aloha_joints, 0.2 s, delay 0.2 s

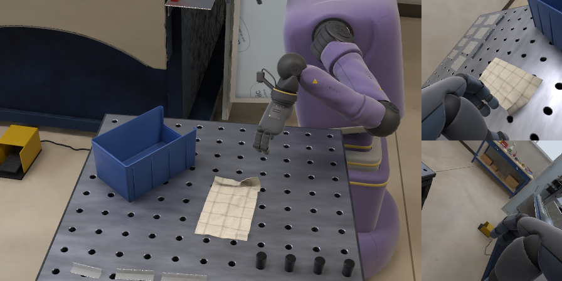R joints 125 3 -68 111 81 -115 103, 412 37 1049, 0 0 -100, 100 0 0, 83, tips 17 -11 104, 26 92 107, 7 92 107. L joints -51 57 98 119 67 -108 59, 266 636 931, -2 -18 -98, -28 -94 18, 35, tips 16 -15 105, 26 -66 107, 7 -66 107. Torso joints 180. Camera 218 1809 1815, 13 -79 -60, -98 -18 2
[-0.899, 0.991, 1.717, 2.085, 1.161, -1.883, 1.033, 0.42, 0.016, -0.015, 0.105, 0.026, -0.066, 0.107, 0.007, -0.066, 0.107, 2.181, 0.051, -1.181, 1.935, 1.412, -2.015, 1.790, 1.00, 0.017, -0.011, 0.104, 0.026, 0.092, 0.107, 0.007, 0.092, 0.107, 0.180]

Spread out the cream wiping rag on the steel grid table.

[-0.817, 0.949, 1.549, 1.961, 1.100, -1.585, 0.675, 0.47, 0.016, -0.013, 0.105, 0.026, -0.068, 0.107, 0.007, -0.068, 0.107, 2.180, 0.051, -1.182, 1.936, 1.411, -2.015, 1.791, 1.00, 0.017, -0.011, 0.104, 0.026, 0.092, 0.107, 0.007, 0.092, 0.107, 0.181]
